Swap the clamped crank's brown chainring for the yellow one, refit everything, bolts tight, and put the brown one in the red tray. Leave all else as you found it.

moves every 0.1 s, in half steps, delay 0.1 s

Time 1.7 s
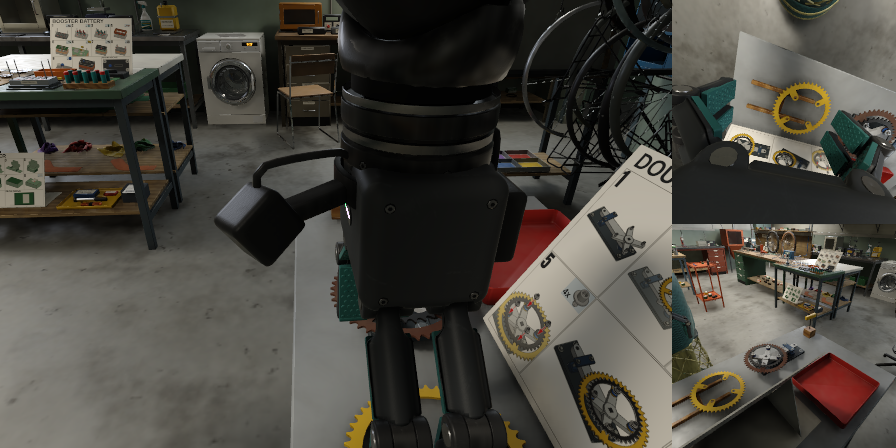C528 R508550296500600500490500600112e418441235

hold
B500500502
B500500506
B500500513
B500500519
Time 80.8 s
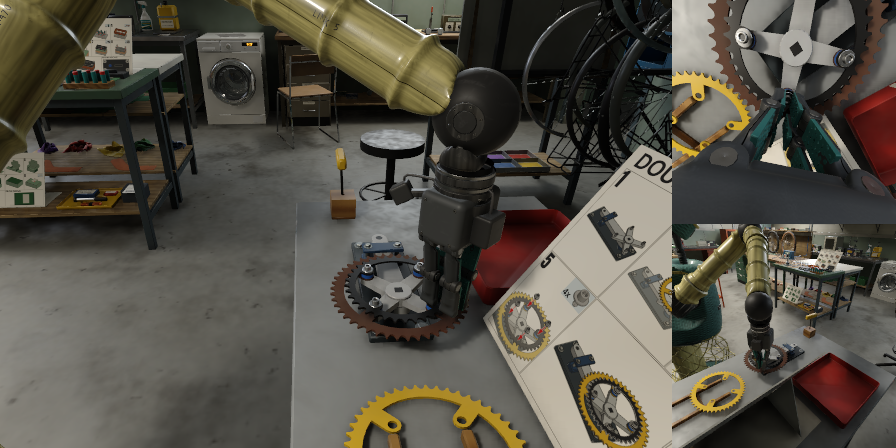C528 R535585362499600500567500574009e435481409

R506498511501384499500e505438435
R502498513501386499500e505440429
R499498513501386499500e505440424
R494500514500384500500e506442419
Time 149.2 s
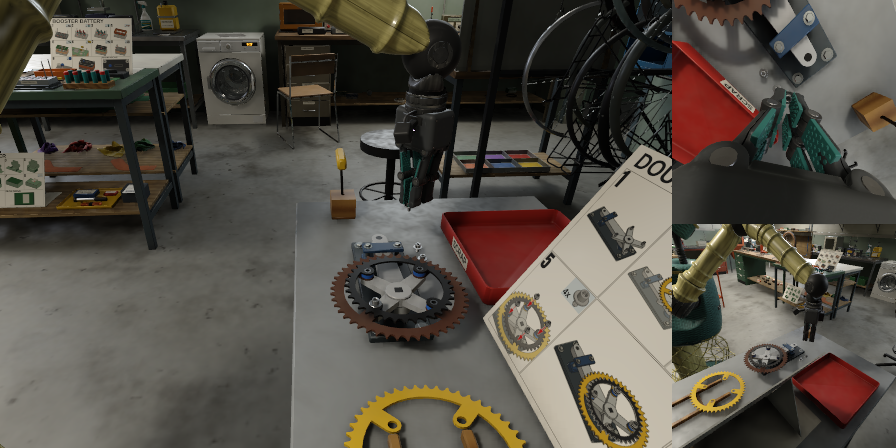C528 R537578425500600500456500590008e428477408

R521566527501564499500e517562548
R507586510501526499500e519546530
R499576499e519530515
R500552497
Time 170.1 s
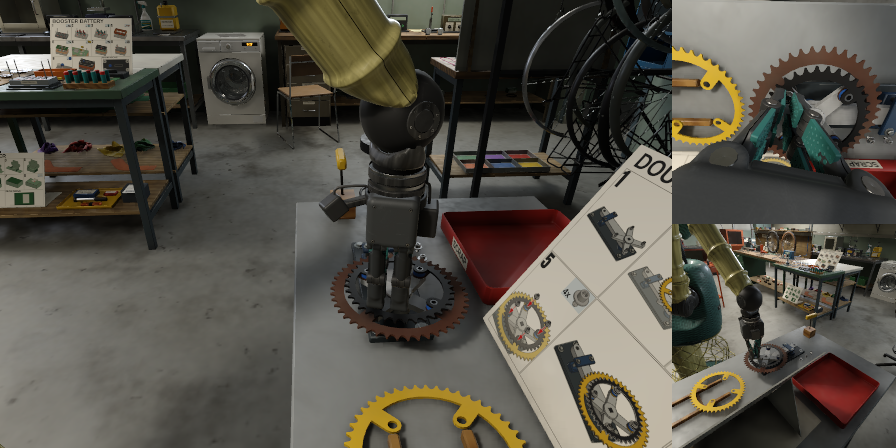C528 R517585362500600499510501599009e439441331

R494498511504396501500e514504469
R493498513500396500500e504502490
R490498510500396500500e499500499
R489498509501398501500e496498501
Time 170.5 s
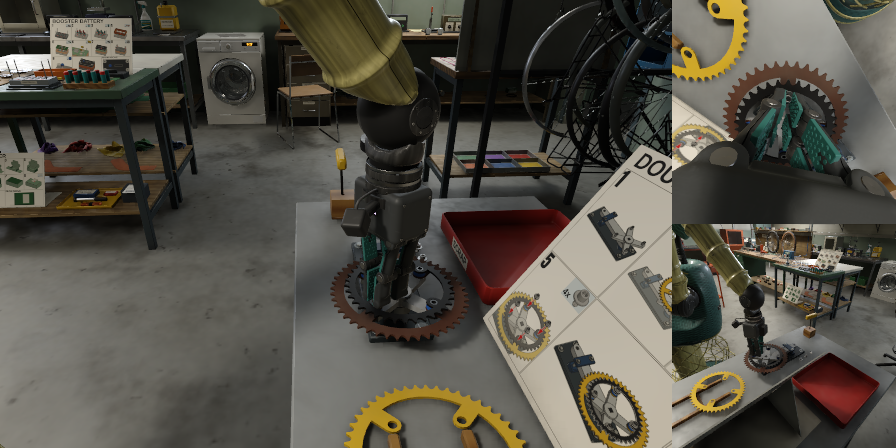C528 R516584365500600500428500570008e442442322

R489498506500400500500e494498503
R487498502500402500500e492496506
R489498500500402500500e490496507
R489498497500404500500e487496510
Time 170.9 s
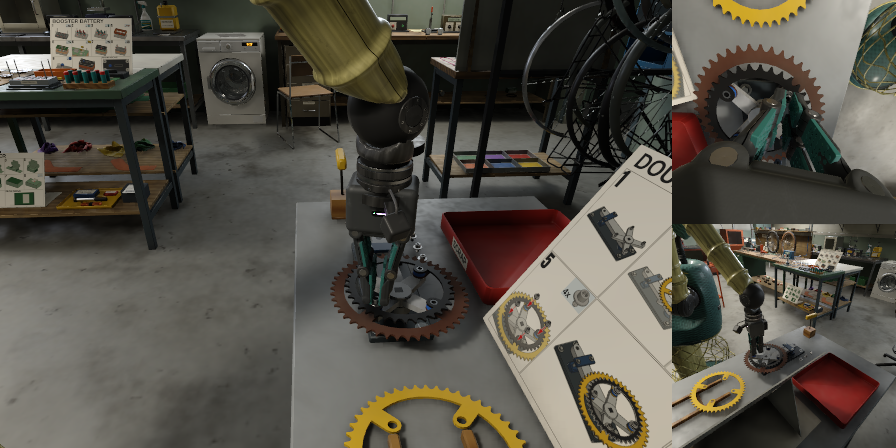C528 R514584367500600500401500511008e441441323

R487498496500404500500e485496510
R490498493499404501500e485496513
R491498492499406501500e485496513
R493498490500406500500e485496513
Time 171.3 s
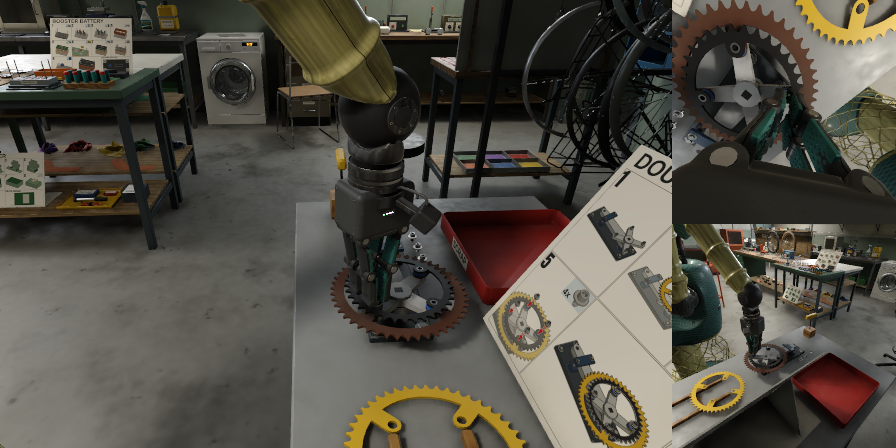C528 R511584366499600500424500435008e437440325

R494500489499406499500e486496511
R496500487499408499500e487496510
R497500489500414500500e489496511
R498500490500426500500e492498511
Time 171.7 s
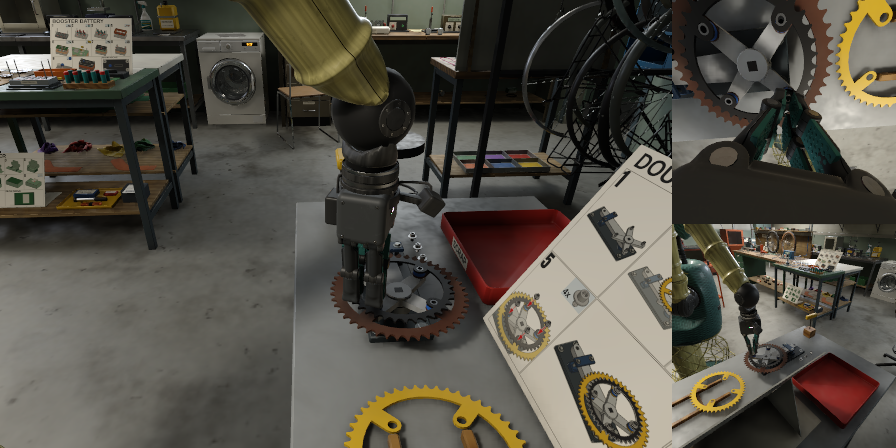C528 R510584364500600501476501403008e436440326

R500500494499450499500e494500509
R500500497499478499500
hold
hold
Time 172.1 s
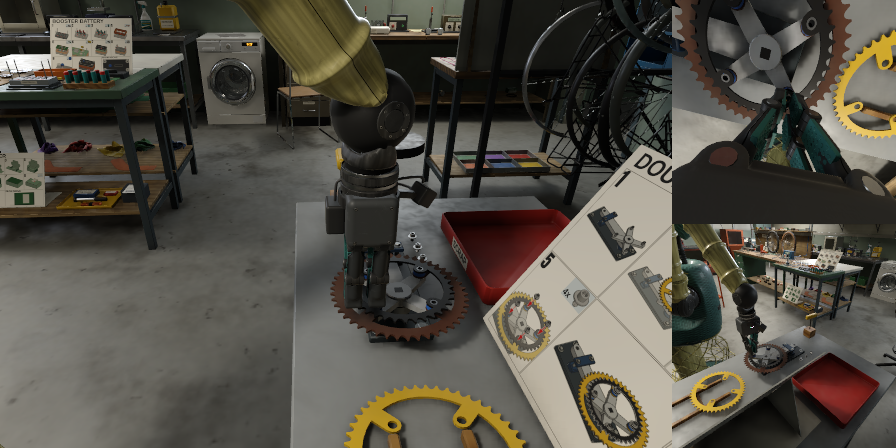C528 R509584362500600501506501400008e434439326

R501500504500534500509e486500543
R502500510500570500500
R503500514499596501500
R504500513499610501500e464512613
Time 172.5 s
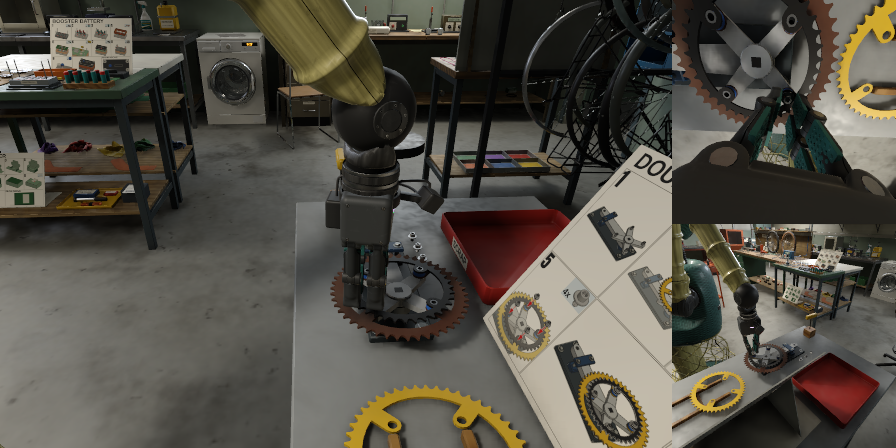C528 R510584364500600500472500404017e432439334

R507500510499614499500e463520623
R511500511499614499500e467528619
R511498508500614500500e473536613
R514500503500614500500e476542611
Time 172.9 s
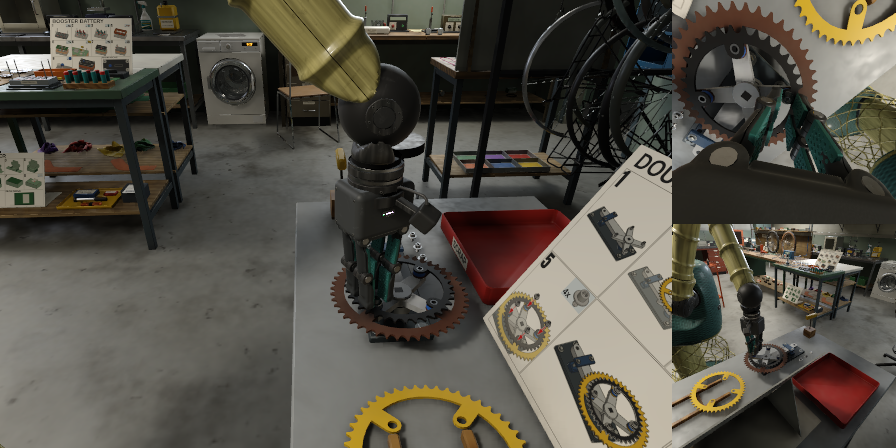C528 R512584366500600500405500470017e423446366

R514500500500614500500e480548609
R514500500500616500500e484554605
R513500496500616500500e488558598
R511500491500614500500e492560591
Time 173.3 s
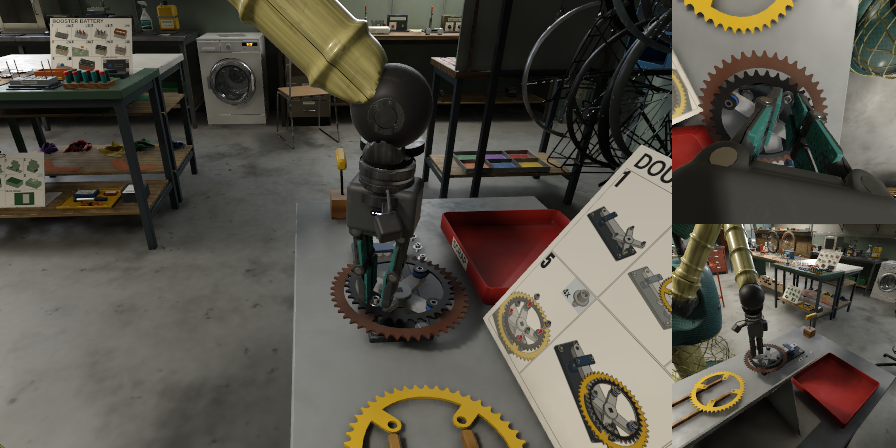C528 R515584366500600501416500555017e419457388

R510500490500614500500e495562582
R507500487499612501500e496562575
R504500487499602501500e500542548
R500500489500594500500e502520524
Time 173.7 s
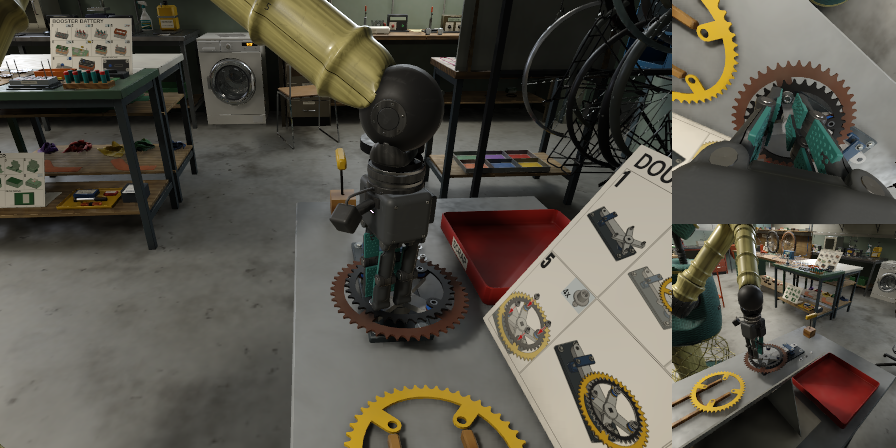C528 R517584364500600500484500599017e419469403

R497500486500590500500e502516518
R496500487500588500500e502510510
R497500492499588501500e501496496
R496498490499588501500e499496496
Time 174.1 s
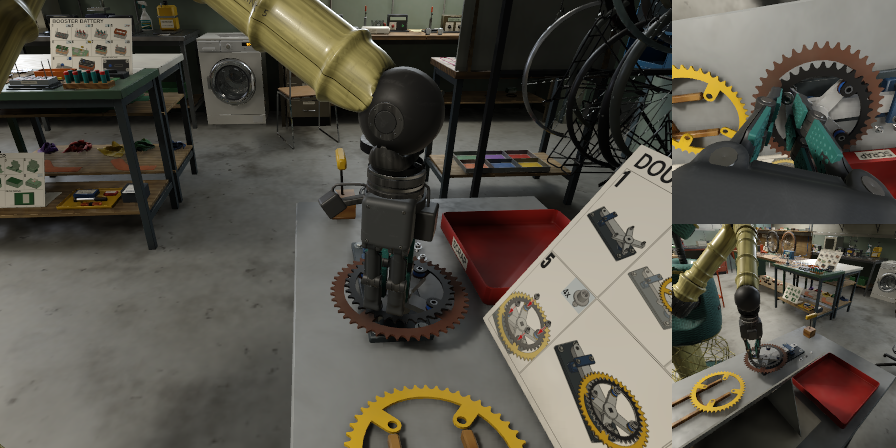C528 R516584361500600500550500587017e419471405

R493500490500588500500e496492493
R490500493500588500500e496484484
R489498494500588500500e496480482
R489500494500588500500e493480482
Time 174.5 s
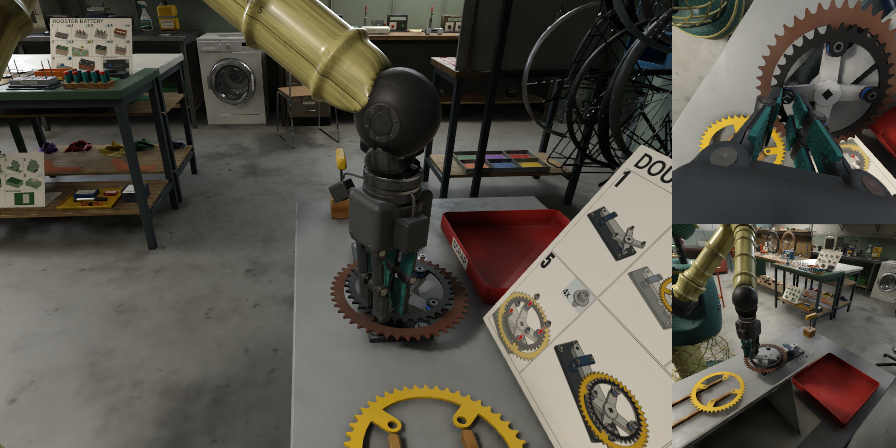C528 R515584359500600500593500537017e419468402

R489500497500588500500e493478476
R489500500500588500500e493476473
R489498503500588500500e491478477
R487498504500588500500e491482480
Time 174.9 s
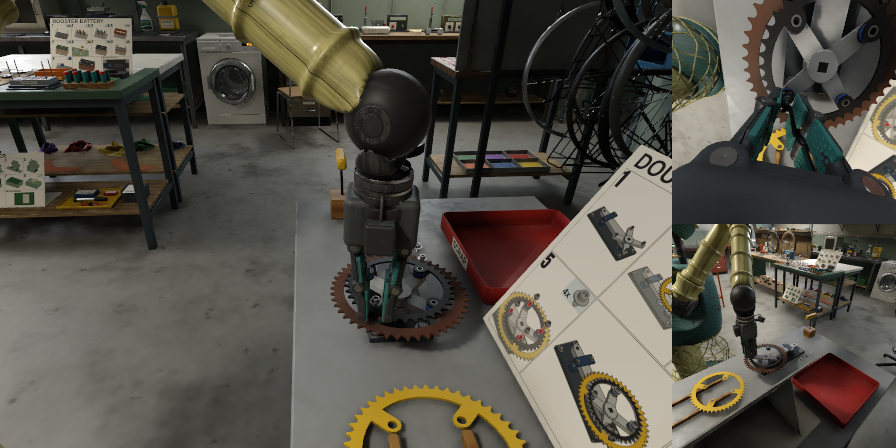C528 R512584359500600500596500471017e417464397

R487500507500586500500e493482479
R490500507500582500500e494484480
R494498506500574500500e494490489
R494498506500556500500e496490487
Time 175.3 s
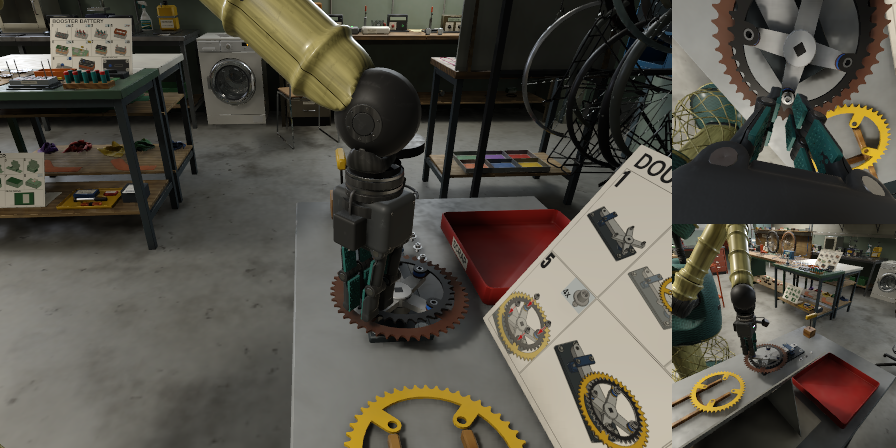C528 R510584360500600500561500421017e415460394

R497498503500528500500e498492490
R499500499500508500500
R500500500
hold
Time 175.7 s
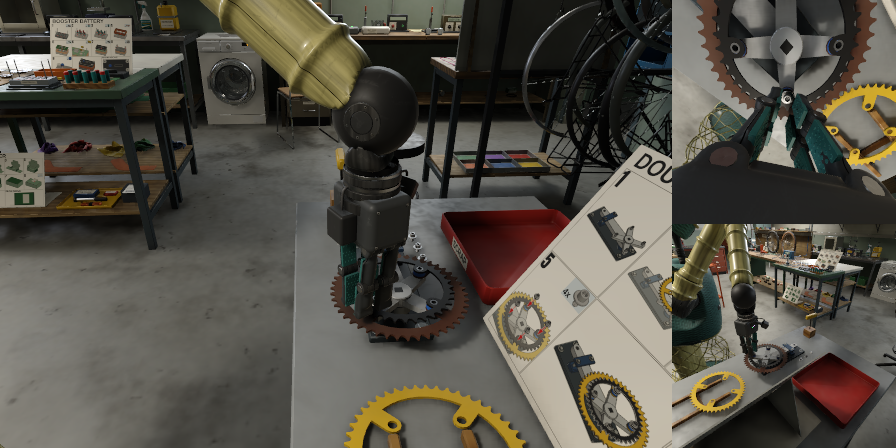C528 R510584361500600500551500414017e415460393

hold
R501500496500466500490
R504500493500430500500
R510500490500406500500
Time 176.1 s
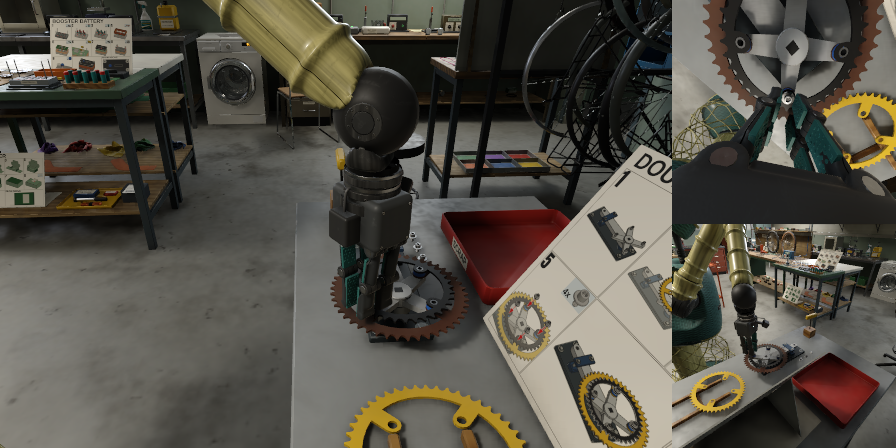C528 R510584360500600500565500424011e416458390

R510498493500392500500
R513498496500386500500
R514500497501384501500
R514498503501384501500e543464379
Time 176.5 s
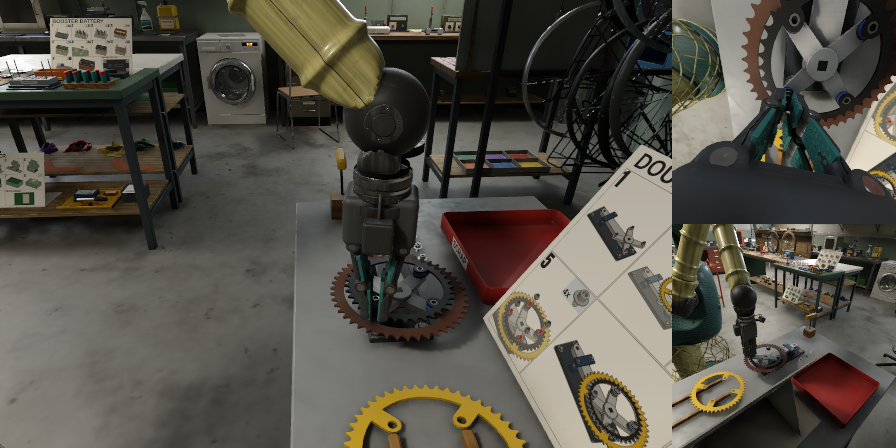C528 R513584359500600499600500507008e425446365

R514498506503384500500
R511498508503384500500
R509498511501386499500
R506498514501386499500
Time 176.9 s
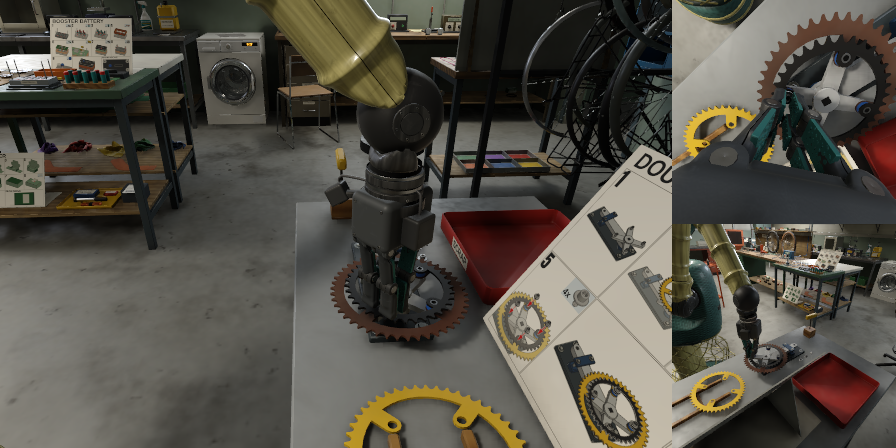C528 R516584361500600499558501581008e433441341

R503498514503386500500
R500498514503390503500
R499498513501394501500e533506429
R496498513503396500500e515504470
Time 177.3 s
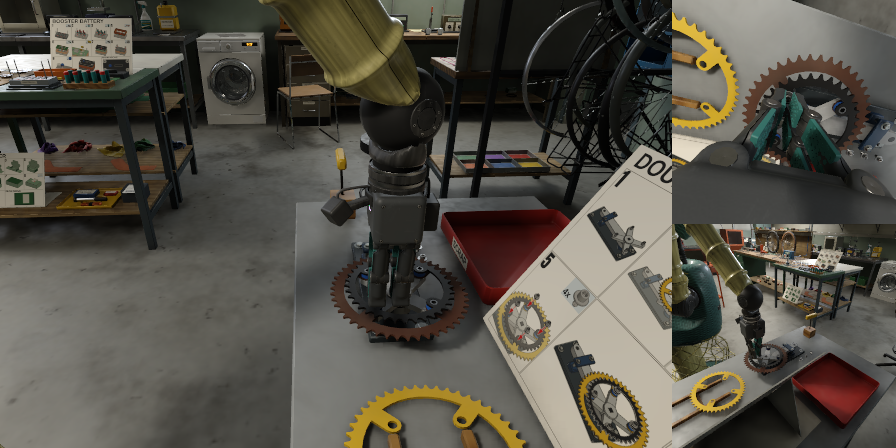C528 R517584363500600499487501599008e440442326

R493498513503396500500e504500490
R492498511501398501500e500500497
R490498507500400500500e496500501
R489498506500400500500e493498504
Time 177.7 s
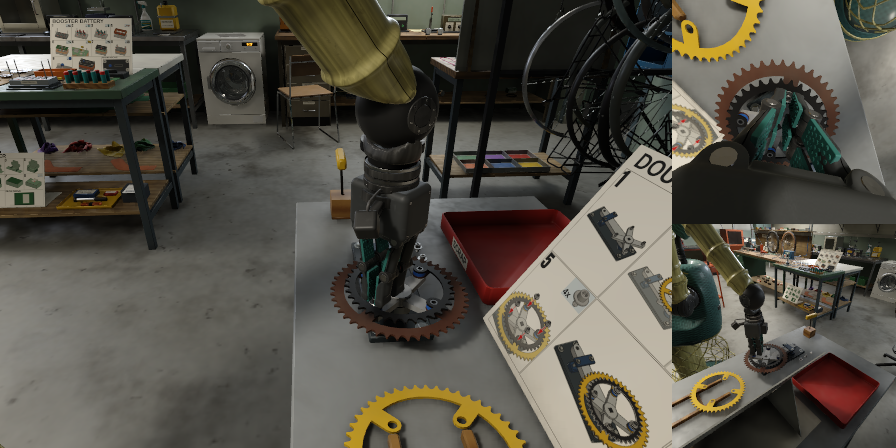C528 R515584366500600500416500554008e442442322

R489498503500400500500e492496506
R487500502500400500500e489496506
R487500499500402500500e487496507
R487500496500404500500e487496510
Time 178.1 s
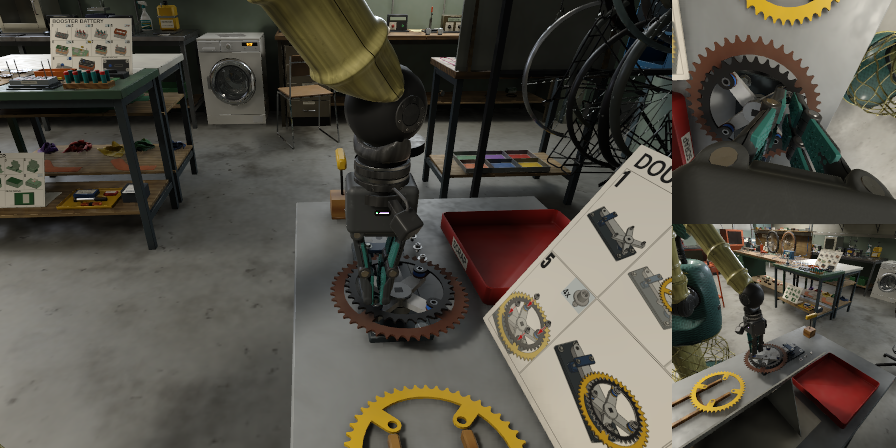C528 R513584366500600500402500481008e439441324

R489500494500404500500e486496511
R490498493500406500500e486496511
R491498492500408500500e486496511
R493500490500408500500e487498510
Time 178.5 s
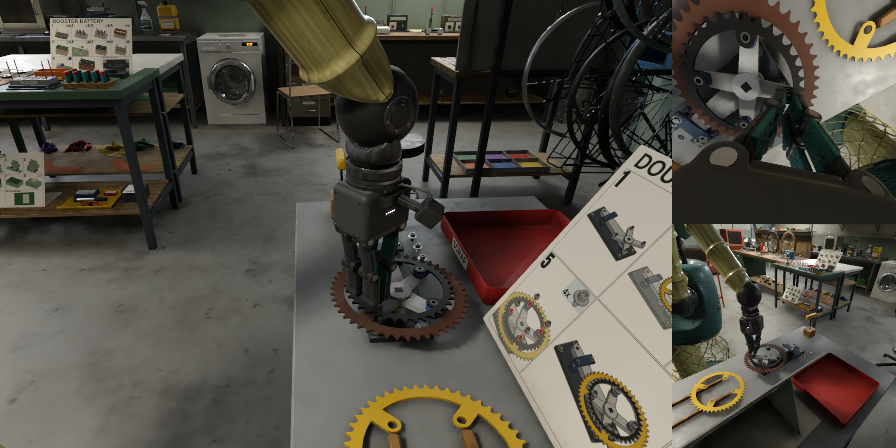C528 R510584365500600500439500421008e436440326

R494500489500408500500e489498509
R497500489500416500500e490498507
R498500490500428500500e494498506
R500498494499450499500e494498506
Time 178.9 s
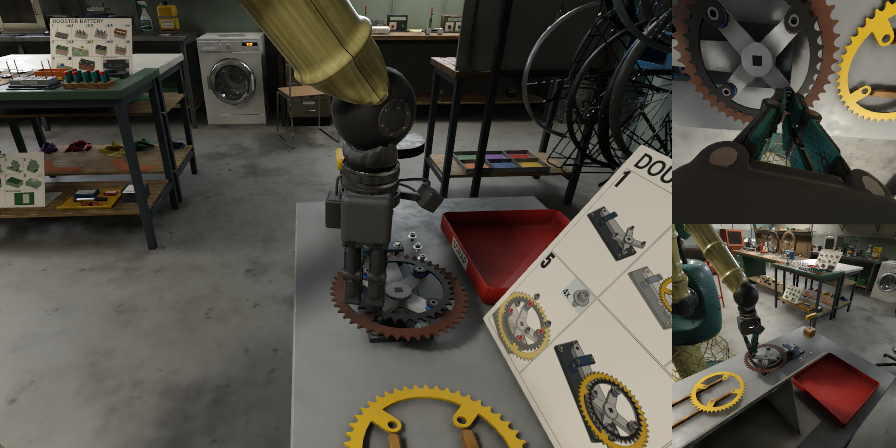C528 R510584363500600501497501400008e434439327

R500494497e492498509
R500486500500496500500e485496513
R499480501e478496517
R499482501e480496514
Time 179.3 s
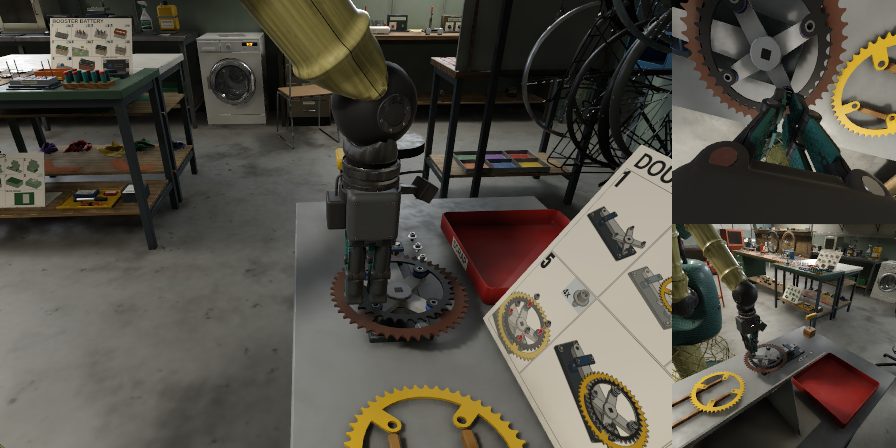C528 R510582362500600500507500400008e431439329

hold
hold
hold
hold
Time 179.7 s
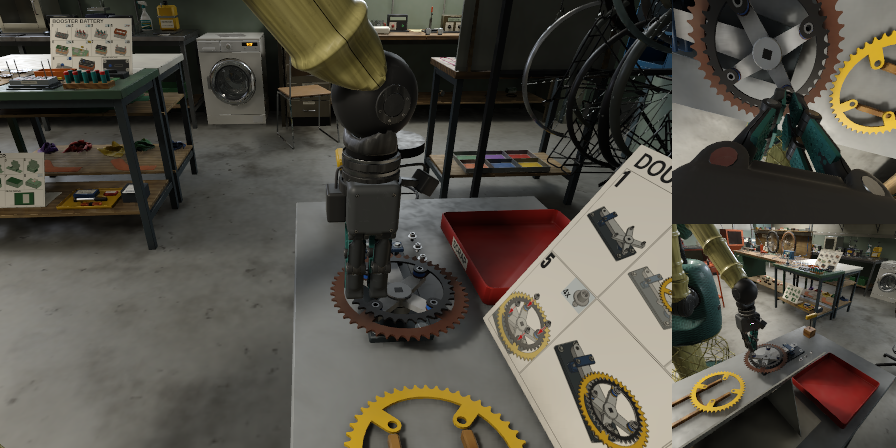C528 R510581362500600500507500400008e430438330

R502486510500532500500
R510478521500566500500
R522482541499588499500e471514612
R532494553499602501500e479528639
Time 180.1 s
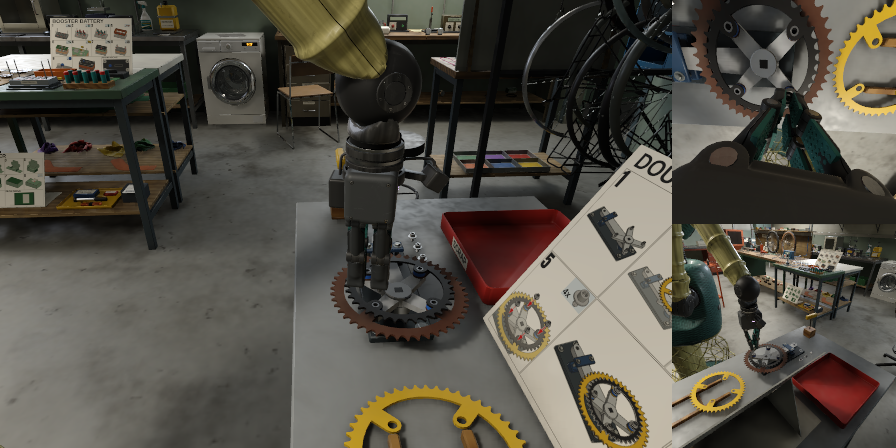C528 R511578366500600500474500403008e427438337

R540500559500606500500e489540643
R543502559500606500500e491548634
R543500553500606500500e494556629
R544502552500608500500e498562622
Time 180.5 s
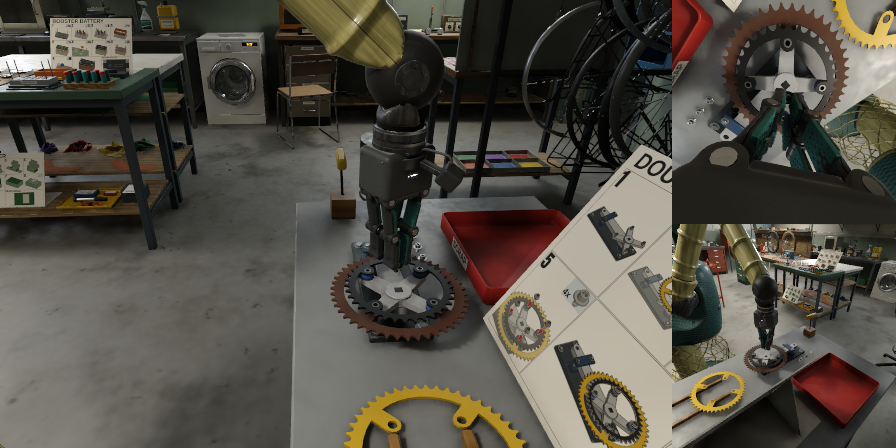C528 R521577379499600500408499461008e424450374

R546502551499608499500e501566613
R547500546499606499500e502570603
R544498543501606499500e506572593
R543500542501606499500e508572583
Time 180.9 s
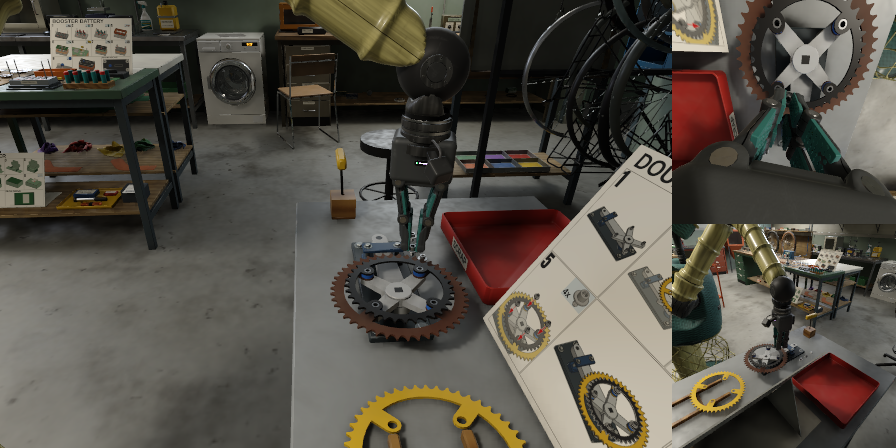C528 R531577390499600500409500541008e424465397

R543500539500606500500e511574575
R543504536500606500500e516574566
R538518535499604499500e519572561
R533538529499596499500e523572554
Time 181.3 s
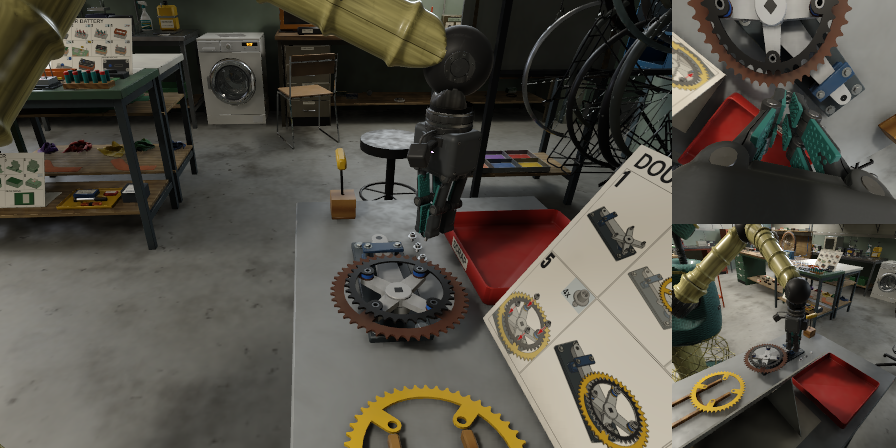C528 R540579398499600500466500594008e428482413

R519568518501562499500e523560539
R507586507501524499500e524544524
R501574499501506499500e518528513
R499548496e513518507
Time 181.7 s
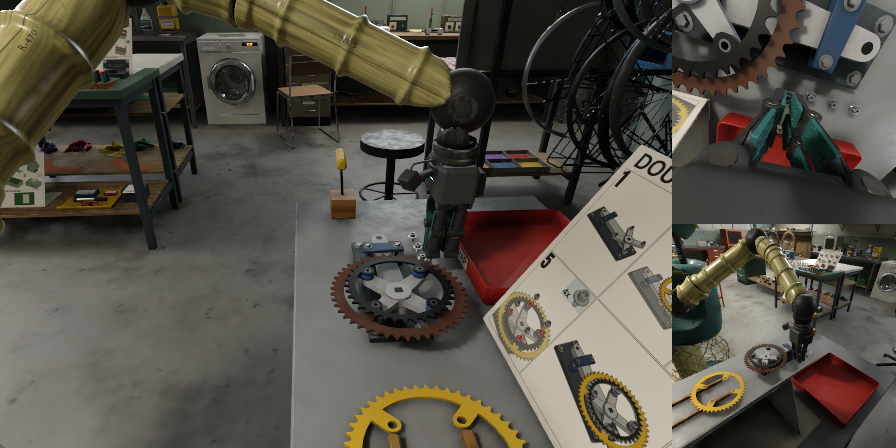C528 R543595401500600500494500600008e433492419

R497524497
hold
hold
hold
hold
